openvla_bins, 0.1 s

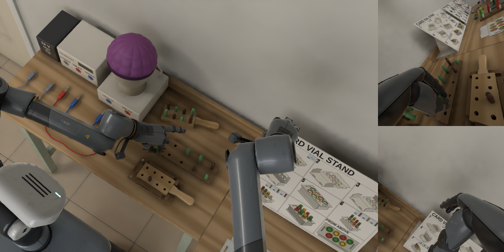R 192 47 1069, -9 41 91, 53 -75 39, 96, tips 17 -13 122, 29 106 123, 6 107 125, -18 107 121. L -108 74 1455, 3 42 91, -99 14 -3, 1, tips 23 -39 123, 24 -59 126, 6 -55 125, -22 -144 97. Camera 1439, 9 -41 -91

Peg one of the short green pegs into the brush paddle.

128 128 128 128 128 128 255 128 128 128 128 128 128 128 128 128 128 128 128 127 137 124 127 134 133 0 128 128 128 128 128 128 128 128 128 128 128 128
